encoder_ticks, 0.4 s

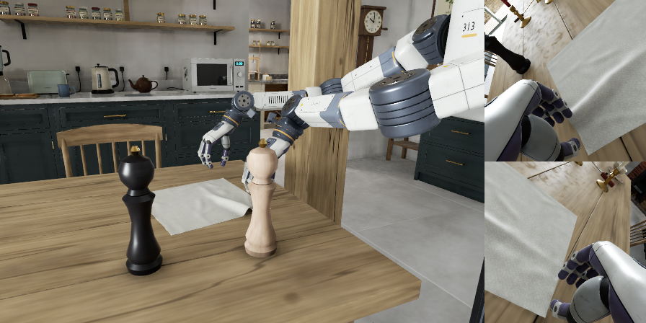R joints 42 48 -37 65 72 -53 -24, 652 -425 62, 0 1 -100, 94 35 1, 30, tips 15 25 124, 21 69 125, 4 70 125, -12 70 122, -27 72 109. L joints 66 -17 -92 58 31 -88 101, 553 -175 62, 0 0 -100, -94 -35 0, 30, tips 15 -24 124, 21 -69 125, 4 -69 125, -12 -70 122, -28 -72 109. Torso joints 700. Base. Camera 710 629 365, -13 -95 -27, -99 13 0
2524,2600,1632,2782,2871,1442,1781,30,15,25,124,21,69,125,4,70,125,-12,70,122,-27,72,109,2798,1855,996,2712,2401,1044,3195,30,15,-24,124,21,-69,125,4,-69,125,-12,-70,122,-28,-72,109,700,0,0,2048

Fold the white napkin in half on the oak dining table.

2517,2593,1632,2772,2869,1457,1772,30,15,25,124,21,69,126,4,69,125,-12,70,122,-27,72,109,2789,1853,991,2700,2394,1056,3196,30,15,-24,124,21,-69,125,4,-69,125,-12,-70,122,-27,-73,109,700,0,0,2048
